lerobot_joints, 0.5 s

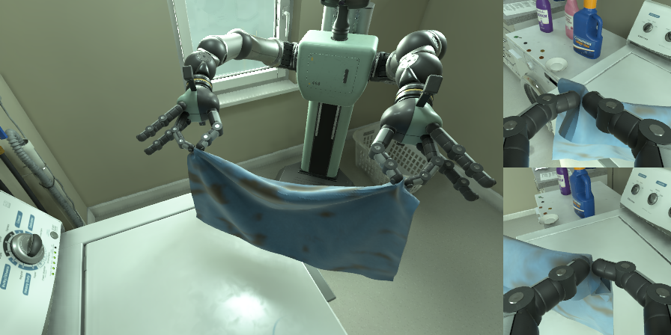R joints 117 16 -115 34 -21 21 -156, 936 -148 1194, 87 42 -27, 43 -90 -1, 1, tips 0 -7 142, 23 103 129, 0 12 142, -23 103 128. L joints 125 10 -129 35 -33 10 -138, 933 217 1227, 95 -3 -31, -3 -100 -1, 1, tips 0 5 141, 23 -103 129, 0 -14 143, -23 -103 128. Torso joints 540. Camera 1307 128 1537, -68 -29 -67, -37 93 -3
{"right_j1.pos": 116.6, "right_j2.pos": 15.6, "right_j3.pos": -114.6, "right_j4.pos": 34.2, "right_j5.pos": -20.8, "right_j6.pos": 21.0, "right_j7.pos": -155.9, "right_grip.pos": 1, "right_thumb_x.pos": 0.0, "right_thumb_y.pos": -7.1, "right_thumb_z.pos": 142.2, "right_index_x.pos": 23.0, "right_index_y.pos": 103.2, "right_index_z.pos": 128.6, "right_middle_x.pos": 0.0, "right_middle_y.pos": 11.7, "right_middle_z.pos": 142.5, "right_ring_x.pos": -23.0, "right_ring_y.pos": 103.4, "right_ring_z.pos": 128.5, "left_j1.pos": 124.9, "left_j2.pos": 10.3, "left_j3.pos": -129.3, "left_j4.pos": 34.6, "left_j5.pos": -32.6, "left_j6.pos": 9.6, "left_j7.pos": -138.4, "left_grip.pos": 1, "left_thumb_x.pos": 0.0, "left_thumb_y.pos": 5.0, "left_thumb_z.pos": 141.2, "left_index_x.pos": 23.0, "left_index_y.pos": -102.8, "left_index_z.pos": 129.0, "left_middle_x.pos": 0.0, "left_middle_y.pos": -13.7, "left_middle_z.pos": 143.2, "left_ring_x.pos": -23.0, "left_ring_y.pos": -103.1, "left_ring_z.pos": 128.3, "t1.pos": 539.6}

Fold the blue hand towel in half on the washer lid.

{"right_j1.pos": 116.6, "right_j2.pos": 15.6, "right_j3.pos": -114.6, "right_j4.pos": 34.3, "right_j5.pos": -20.8, "right_j6.pos": 20.9, "right_j7.pos": -155.9, "right_grip.pos": 0, "right_thumb_x.pos": 0.0, "right_thumb_y.pos": 6.9, "right_thumb_z.pos": 134.5, "right_index_x.pos": 23.0, "right_index_y.pos": 104.4, "right_index_z.pos": 127.5, "right_middle_x.pos": 0.0, "right_middle_y.pos": -4.8, "right_middle_z.pos": 135.3, "right_ring_x.pos": -23.0, "right_ring_y.pos": 105.0, "right_ring_z.pos": 126.5, "left_j1.pos": 125.0, "left_j2.pos": 10.3, "left_j3.pos": -129.2, "left_j4.pos": 34.6, "left_j5.pos": -32.6, "left_j6.pos": 9.6, "left_j7.pos": -138.4, "left_grip.pos": 0, "left_thumb_x.pos": 0.0, "left_thumb_y.pos": -6.7, "left_thumb_z.pos": 134.6, "left_index_x.pos": 23.0, "left_index_y.pos": -104.1, "left_index_z.pos": 127.5, "left_middle_x.pos": 0.0, "left_middle_y.pos": 2.5, "left_middle_z.pos": 136.0, "left_ring_x.pos": -23.0, "left_ring_y.pos": -103.2, "left_ring_z.pos": 128.2, "t1.pos": 539.6}
